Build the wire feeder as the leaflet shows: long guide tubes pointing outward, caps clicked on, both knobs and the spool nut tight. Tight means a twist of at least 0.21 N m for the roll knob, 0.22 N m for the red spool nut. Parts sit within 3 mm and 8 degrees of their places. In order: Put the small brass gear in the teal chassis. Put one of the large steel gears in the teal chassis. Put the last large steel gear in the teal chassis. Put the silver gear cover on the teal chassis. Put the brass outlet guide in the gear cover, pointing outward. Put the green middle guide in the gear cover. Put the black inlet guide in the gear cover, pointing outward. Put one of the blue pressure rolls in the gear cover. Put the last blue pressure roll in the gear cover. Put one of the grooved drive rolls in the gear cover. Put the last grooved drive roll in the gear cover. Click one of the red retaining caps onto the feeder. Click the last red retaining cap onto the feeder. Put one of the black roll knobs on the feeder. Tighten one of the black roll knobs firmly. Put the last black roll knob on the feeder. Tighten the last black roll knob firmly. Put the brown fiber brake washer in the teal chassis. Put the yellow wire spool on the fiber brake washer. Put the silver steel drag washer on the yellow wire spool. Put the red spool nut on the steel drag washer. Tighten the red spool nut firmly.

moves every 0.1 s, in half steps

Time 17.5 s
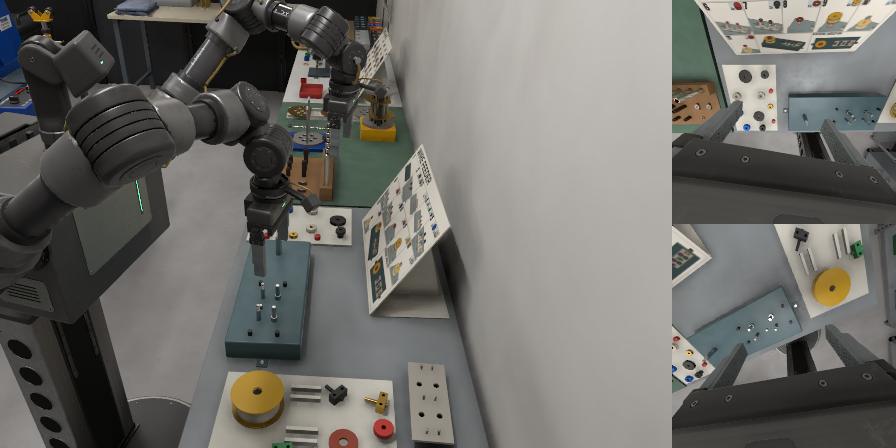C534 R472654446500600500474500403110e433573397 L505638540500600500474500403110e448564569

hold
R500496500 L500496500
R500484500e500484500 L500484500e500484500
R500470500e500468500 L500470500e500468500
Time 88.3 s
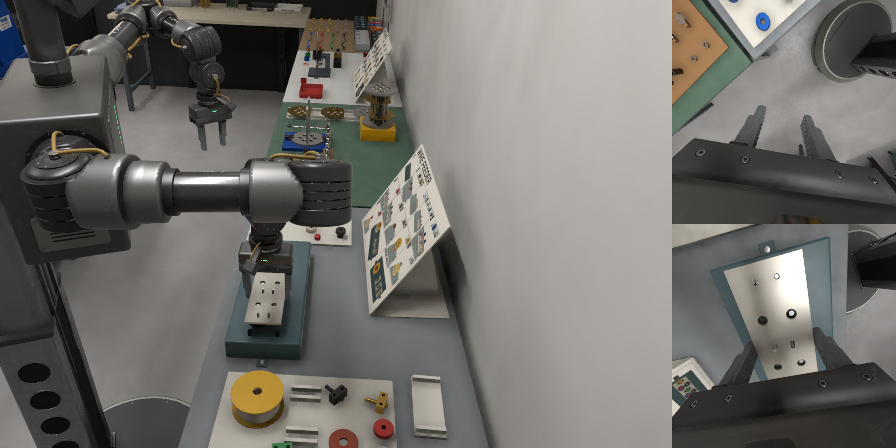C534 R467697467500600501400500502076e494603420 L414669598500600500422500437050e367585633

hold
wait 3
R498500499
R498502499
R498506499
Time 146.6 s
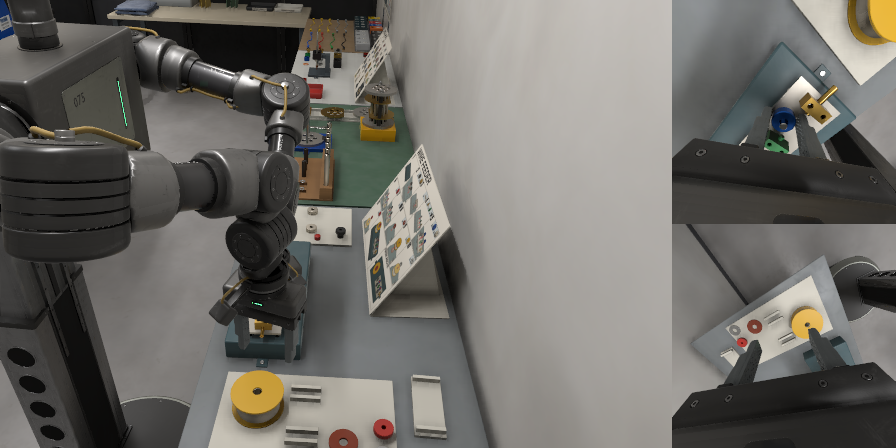C534 R476657388500600500406500533066e440564345 L471702458499600500411500455034e474602510

L499476502
L500462500
L500452500
L499436504500502500500
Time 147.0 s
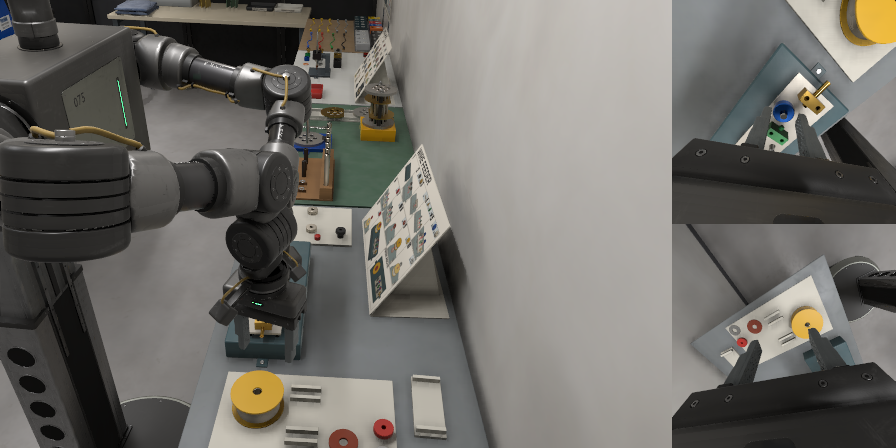C534 R476657388500600500406500533066e440564345 L471695458500600500411500455034e475597511

L500424515500504500505
L501430544500512500500
L500448573500520500503
L497472596500524500500
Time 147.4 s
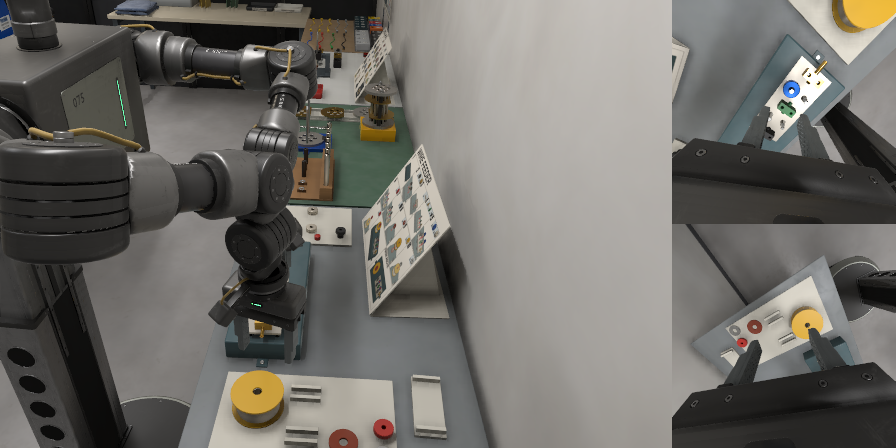C534 R475657388500600500406500533066e440564345 L471680466500600500407500463039e478587521

L497490604500526500500e508478595
L496498606502528501500
L498500608502528501503
L499500604501528503500
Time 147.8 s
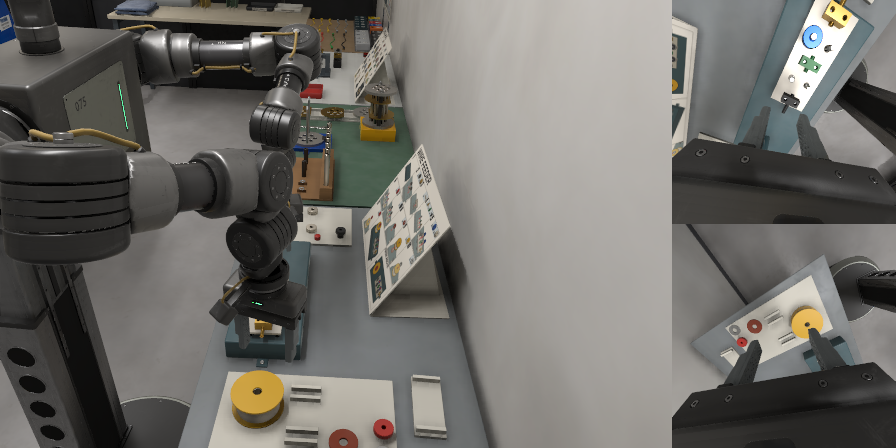C534 R476656389500600500405500533066e439565345 L470679486501600500402500480038e479583543

L497502604501528503500
L497502604500526500500e480490598
L496502606500526500503
L494502607500526500500
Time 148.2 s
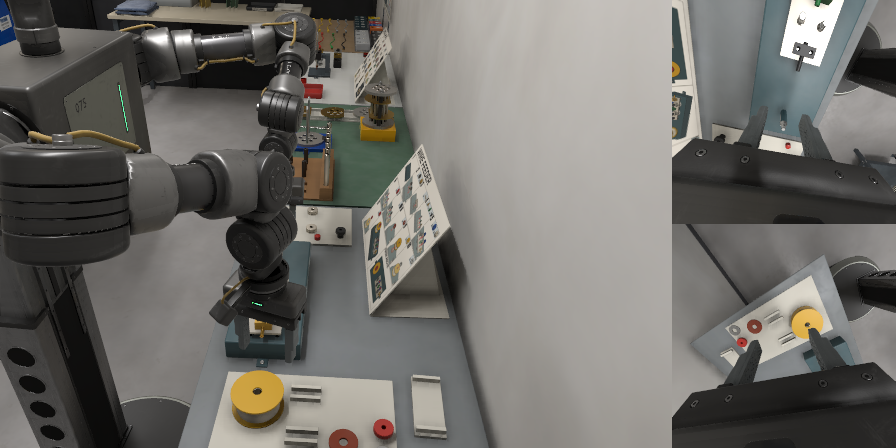C534 R476657389500600500406500533066e439565345 L470680508500600500400500500044e475582565

L488506605500526500500
L481512601502524501500
L475516599502522501500e453506590
L472520598500522500500
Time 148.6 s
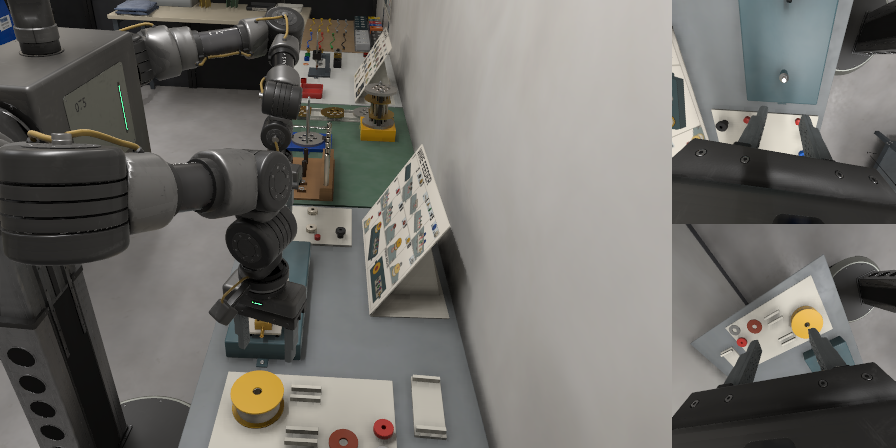C534 R475656389500600500406500533066e439565345 L466682533500600500402500521044e465583586

L466524594500522500500
L463526598502522501500
L468522597500520500500
L468524597500520500500e406530588
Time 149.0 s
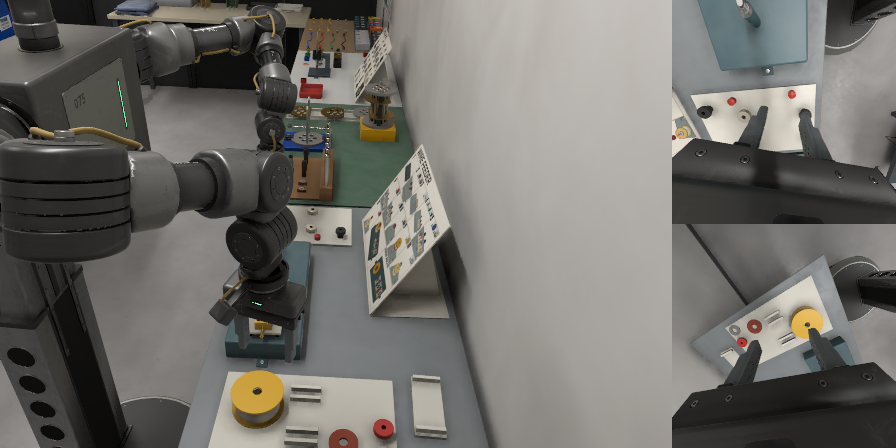C534 R476657389500600500405500533066e440564345 L460687554500600500407500536044e450587606

L466524596500522500500
L465522598501522498500
L466524596501520498500
L469536585502518501500
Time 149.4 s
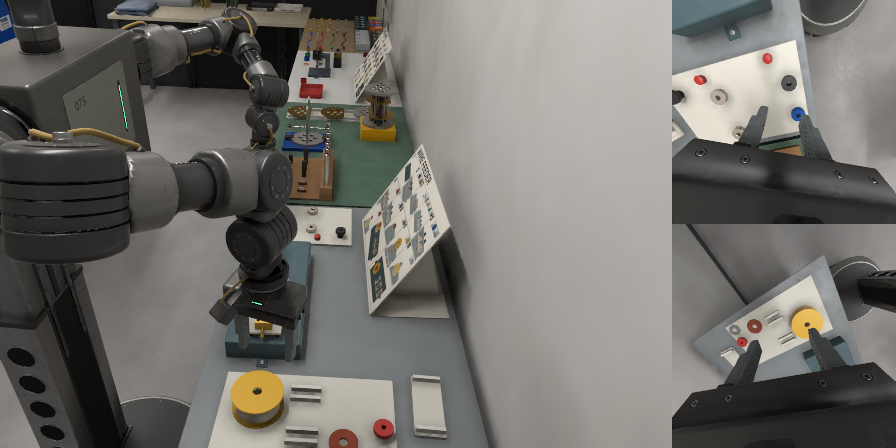C534 R476656389500600500405500533066e440565345 L453691572500600500412500548044e428592622

L475548572502516501500
L485558548500512500500
L493560523
L497556510
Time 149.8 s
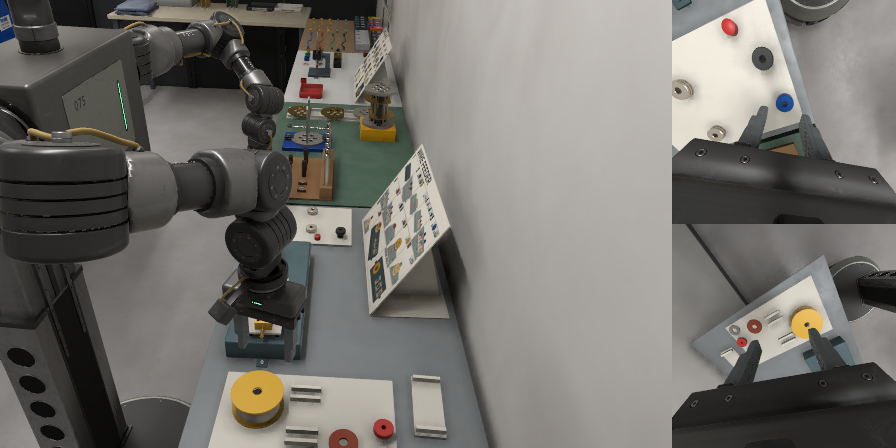C534 R475656389500600500406500533066e439565345 L449702585500600500418500557044e421596625

L499544502
L501534498
L500528500
L500522500
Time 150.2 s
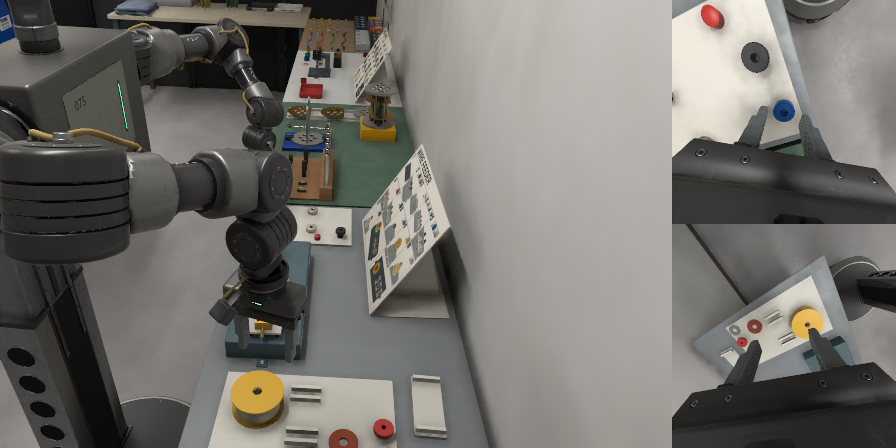C534 R476656388500600500406500533066e440565345 L449712586500600500418500557044e423600623

L500518500
L500514500
L498510499
hold
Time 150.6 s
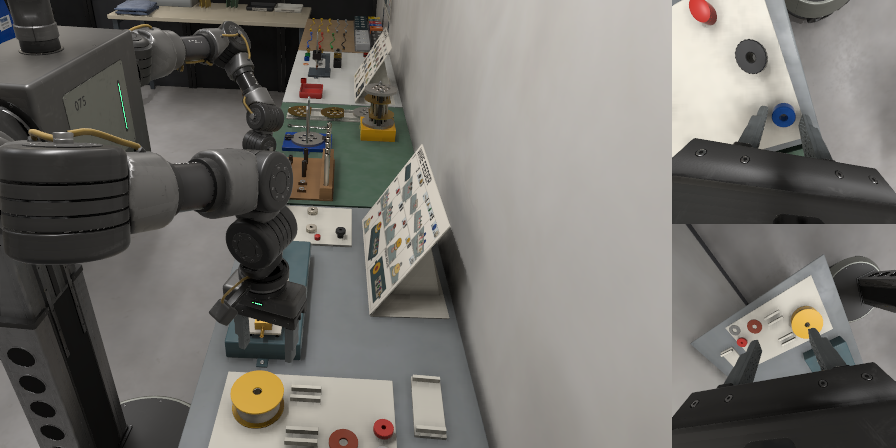C534 R476657389500600500405500533066e440565345 L449715586500600500418500557044e424602623

L500502500
hold
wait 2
L500498500500500500496
hold
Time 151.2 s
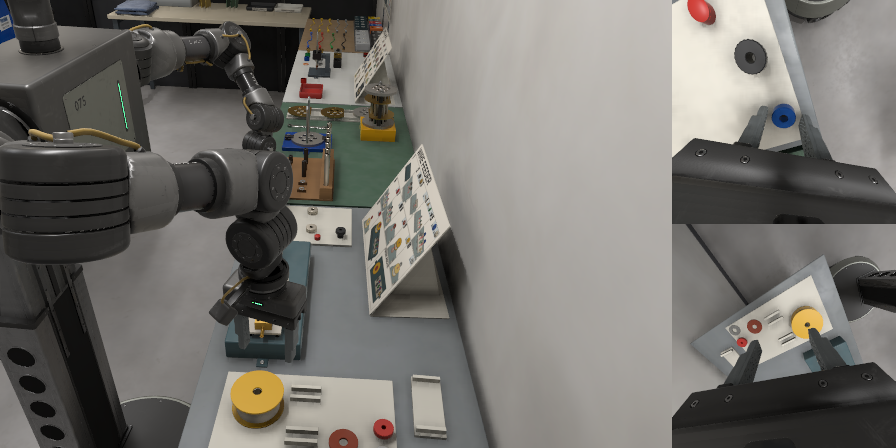C534 R476657389500600500405500533066e440565345 L449716586500600500418500557044e425602623

L500500500500500500496
L500500500500500500496
hold
L500500500500500500496
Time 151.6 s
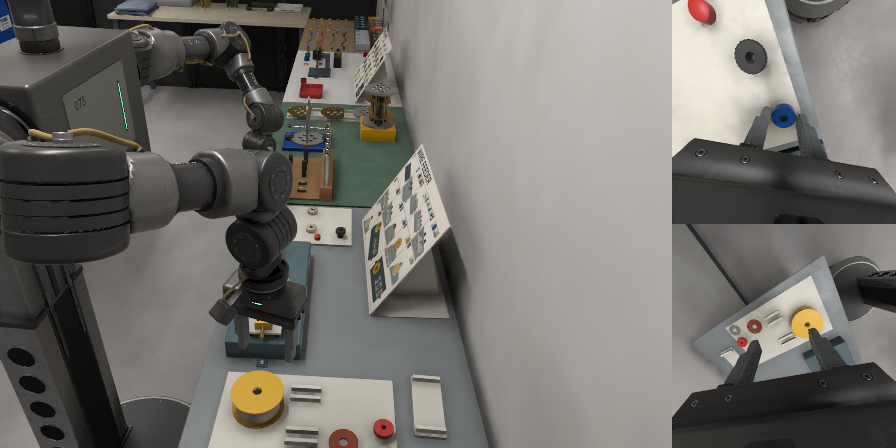C534 R476656389500600500405500533066e440565345 L449715586500600500418500557036e425602623

hold
L498500499500500500496
hold
L500500500500500500496
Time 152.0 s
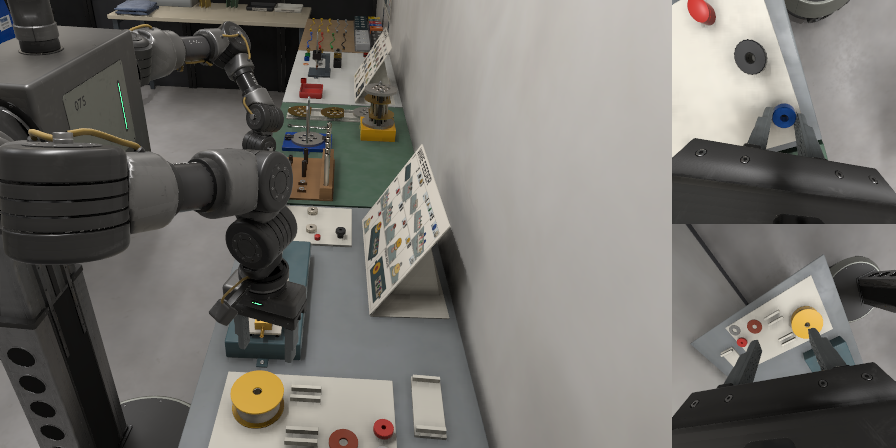C534 R475656388500600500406500533066e440565345 L449716586500600500418500557031e424602623

hold
L500500500500500500496
hold
L500500500500500500505
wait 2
L501488498
L501476498
L500464500
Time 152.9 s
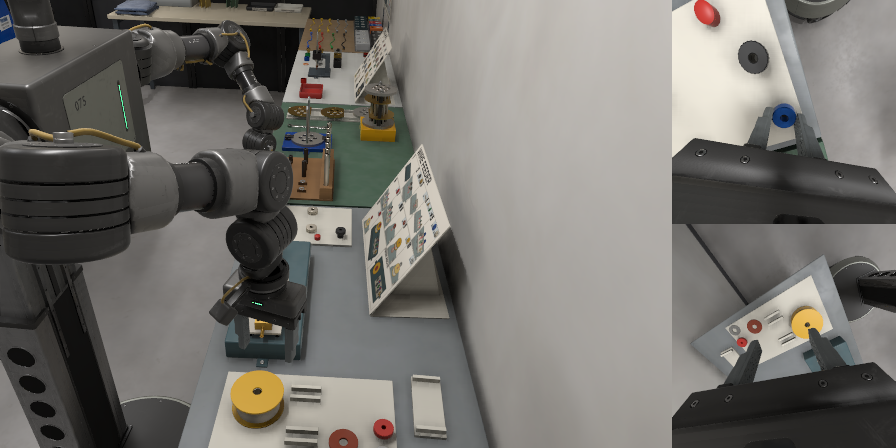C534 R476657389500600500406500533066e440565345 L449714586500600500418500557031e424601623

L498452499
L501436496
L505422491
L512422468
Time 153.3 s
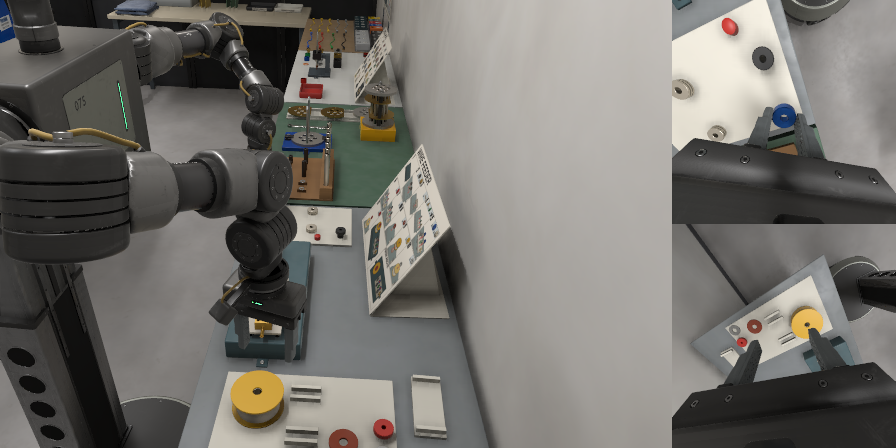C534 R475656389500600500406500533066e440565345 L449700585500600500418500557031e419596626

L520430441
L529450421
L533468408
L535476402e606488437
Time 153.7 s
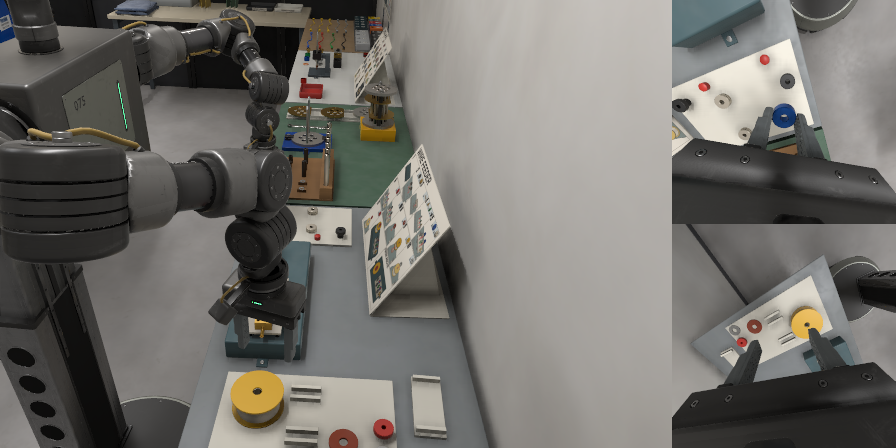C534 R475656389500600500406500533066e440565345 L454689570500600500418500557031e432593619

L532480403
L532478403
L531478401
L532480403e582484410
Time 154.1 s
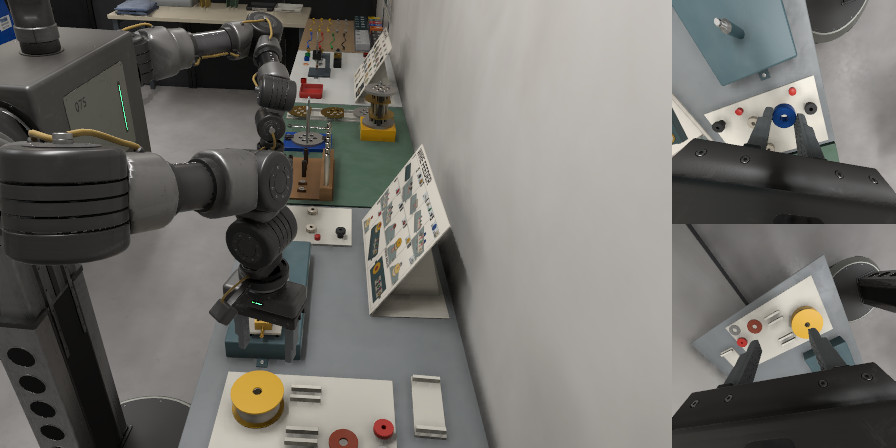C534 R476656389500600500405500533066e439565345 L461684549500600500418500557031e453590603

L532480403
L531482401
L527486400e560486401
L519490397e556472394
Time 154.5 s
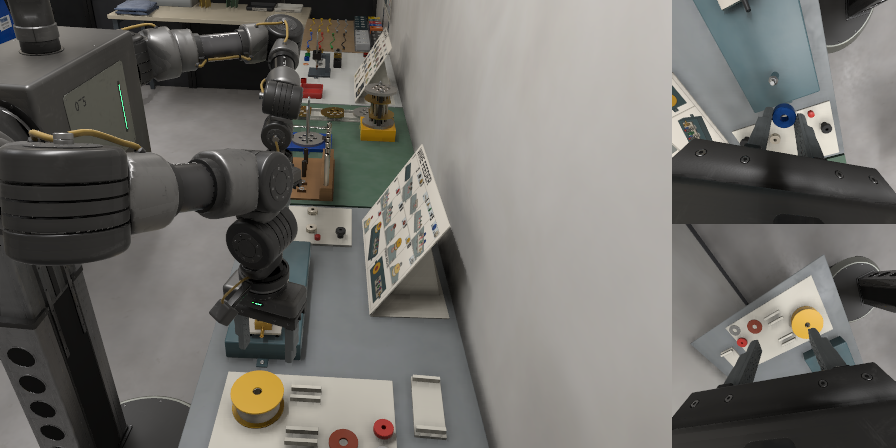C534 R476657389500600500406500533066e440565345 L468681528499600500418500557031e468587583

L513492397500498500500
L509494396e540488393
L505496397
L503498396
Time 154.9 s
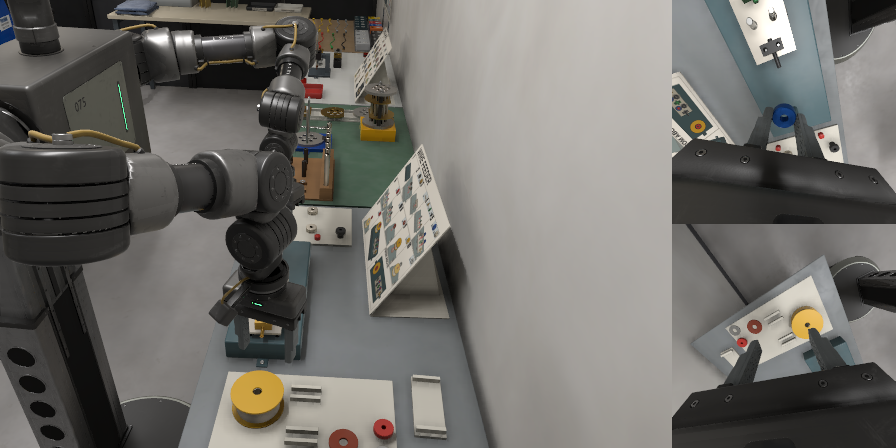C534 R476657388500600500406500533066e439565345 L470679505499600500417499556031e476584559

L501500398
L503502404
L501506415e505506416
L501514429
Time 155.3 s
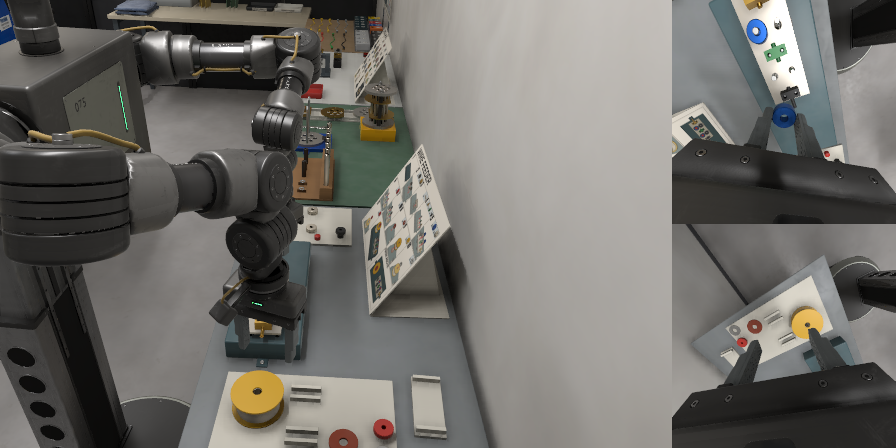C534 R476657388500600500405500533066e439565345 L470680487499600500417499556031e479586539

L503524444
L502532467
L500540487
L501536498
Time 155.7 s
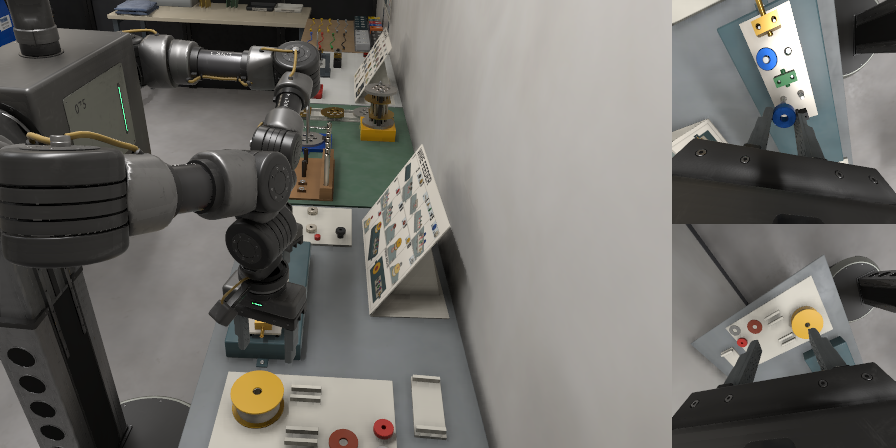C534 R476657388500600500406500533066e439565345 L470686477499600500417499556031e479591530

L502528501
L500522500
L500518500
L500514500
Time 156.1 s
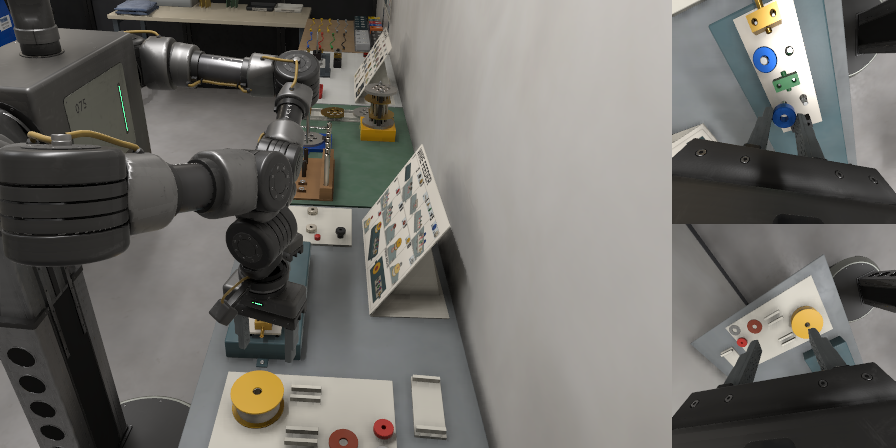C534 R476657388500600500405500533066e439565345 L471692476499600500417499556031e479596530

L499510502
L499506502
hold
hold
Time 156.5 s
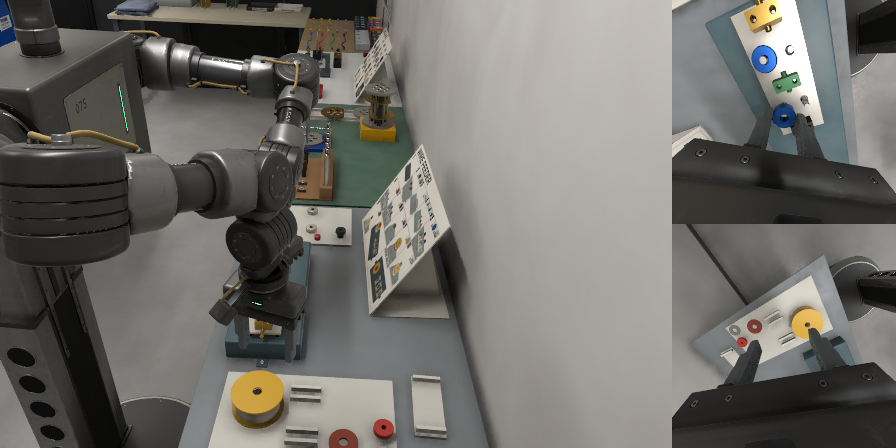C534 R476657388500600500406500533066e439565345 L471694477499600500417499556031e479597530

hold
hold
L500502500500494500500
L502504501500490500500
L502506501500492500500
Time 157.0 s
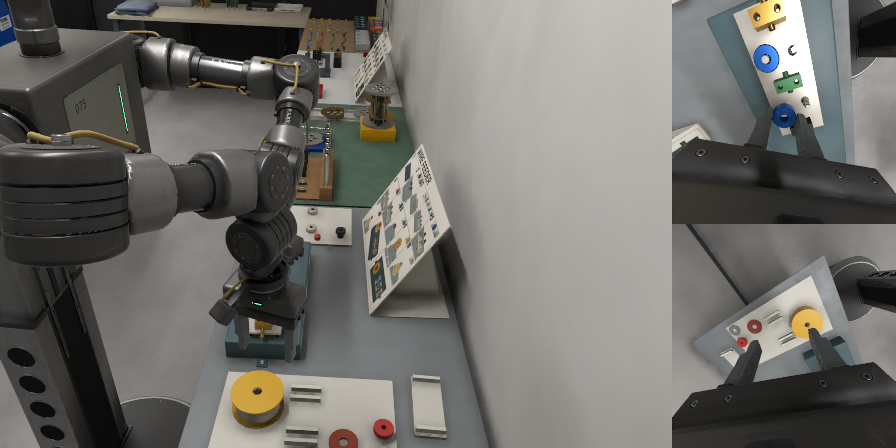C534 R476657388500600500406500533066e439565345 L471695477499600500415499552031e479597530

L500508500501496498500
L497512501
L499514502e499504497
L500514500
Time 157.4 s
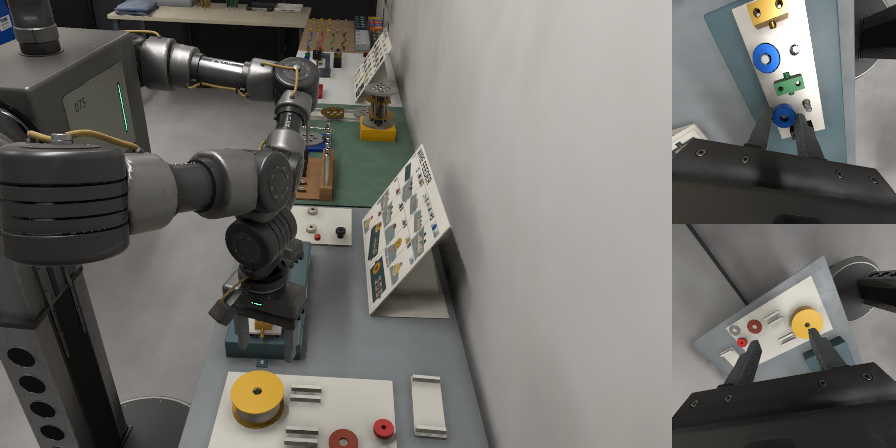C534 R475656388500600500406500533066e439565345 L471697477500600500414500552031e478599529

L500514500
L499514502
L499510502
L499508502
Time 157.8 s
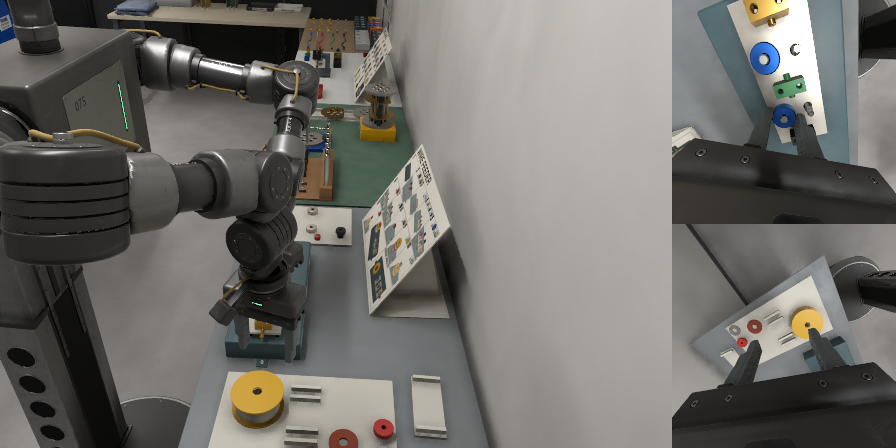C534 R476657388500600500405500533066e440565345 L471700477500600500414500552031e478601529

L499508502
hold
hold
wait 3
L500500500500500500515
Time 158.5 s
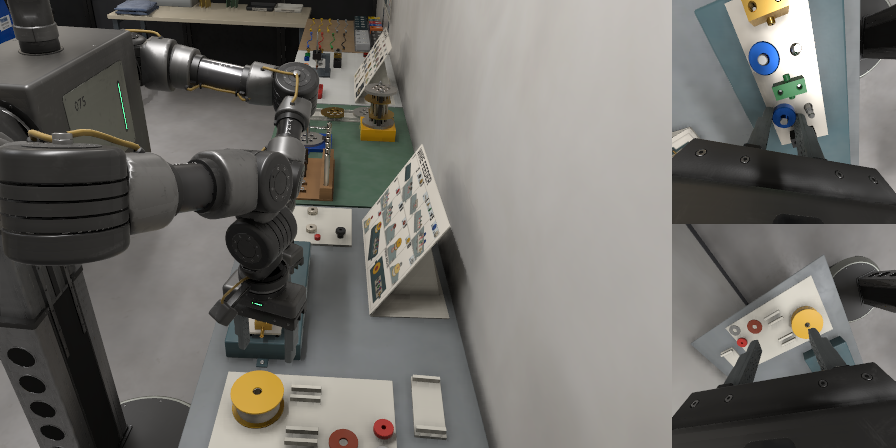C534 R476657388500600500406500533066e440565345 L471701477500600500414500552031e478602529

L500500500500500500504
hold
L500500500500500500496
L500500500500500500495
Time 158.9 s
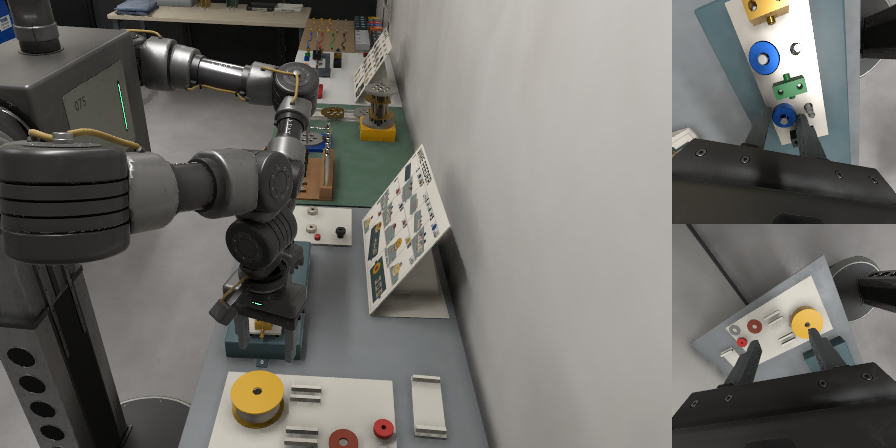C534 R476657389500600500405500533066e440565345 L471701477500600500414500552039e478602529

hold
hold
hold
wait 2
L500488500
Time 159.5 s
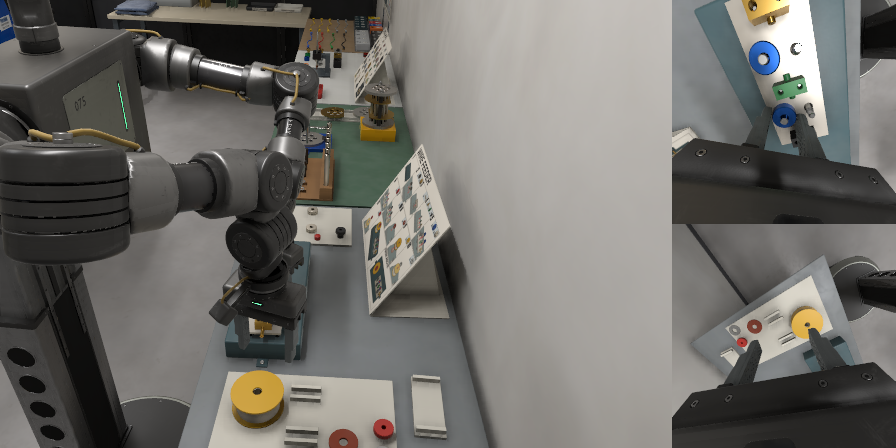C534 R476657388500600500405500533066e440565345 L471701477500600500414500552034e478602529

L500476500
L500466500
L500456500
L501438504
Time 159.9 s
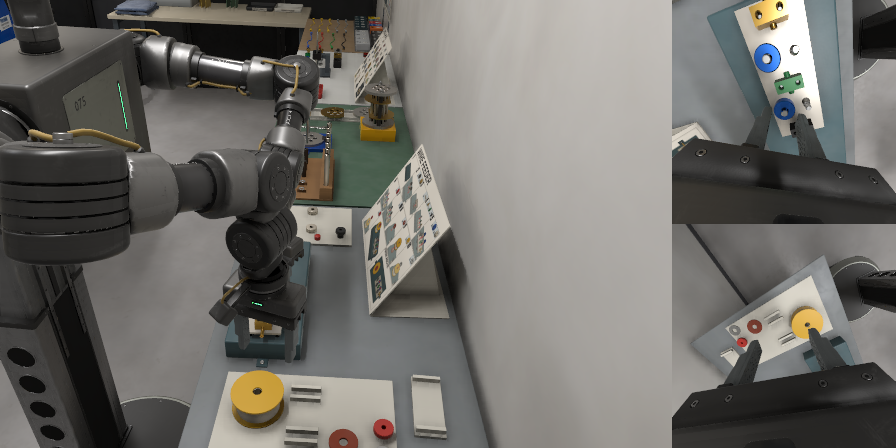C534 R476657388500600500406500533066e440565345 L471694477500600500414500552034e479597530

L500426515500502500503
L498432541500508500500e503440545
L495450570499512502505
L497472591499516502500
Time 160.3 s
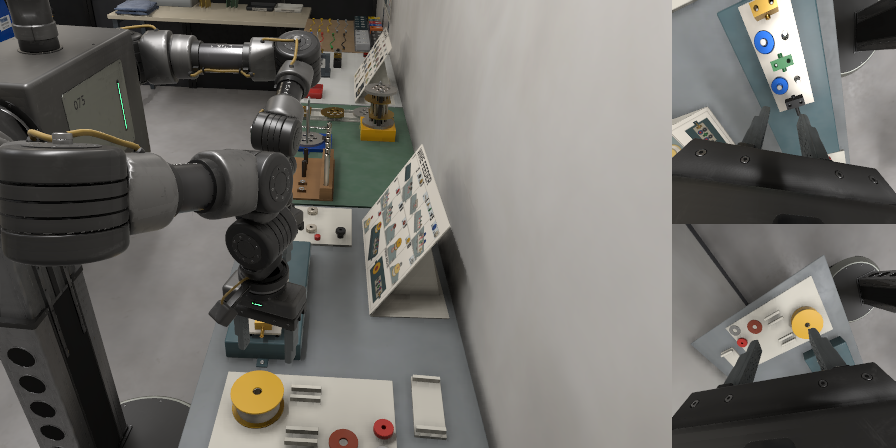C534 R475657388500600500405500533066e440564345 L471680485500600500417500556039e479585539

L496492601499518502503
L494502605502520501500
L496502601502518501500
L498502600500518500500e472492598
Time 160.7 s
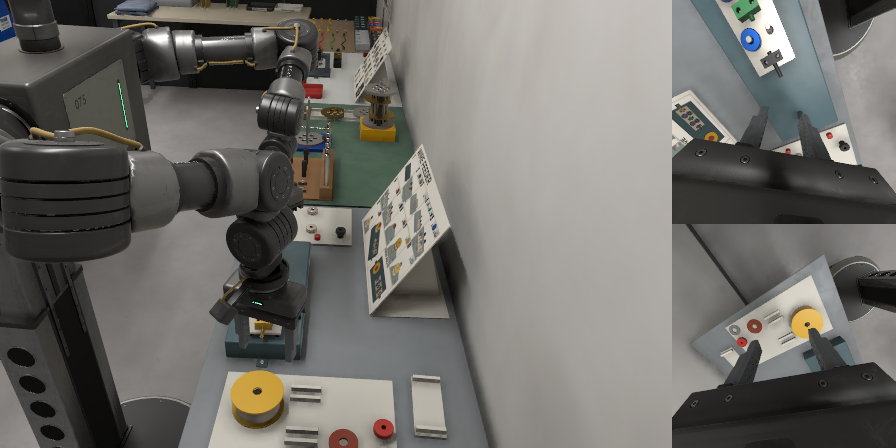C534 R476657389500600500405500533066e440564345 L470679507500600500425500567042e476584561

L502502601500518500503
L506506602500516500500
L513510598500512500500
L519520600502510501500
